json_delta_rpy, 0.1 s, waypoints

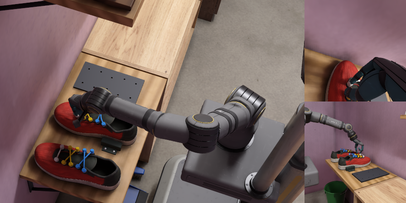R 549 118 98, -5 4 -100, 82 -56 -7, 6, tips 13 25 104, 13 50 105, 5 37 63. Base. Camera 217 901 1515, 7 -54 -84, -95 -30 11

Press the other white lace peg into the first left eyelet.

{"arm": {"position": {"x": -0.4, "y": 0.3, "z": 2.8}, "rotation": {"roll": 0.1, "pitch": 0.2, "yaw": -0.1}, "grip": 0.09, "thumb": {"thumb_x": -0.4, "thumb_y": 0.0, "thumb_z": 0.1}, "index": {"index_x": -0.9, "index_y": 5.2, "index_z": 1.0}, "middle": {"middle_x": -0.1, "middle_y": 0.0, "middle_z": -0.4}}, "base": {"forward": -0.2, "left": -0.1, "turn_left": 0.0}}
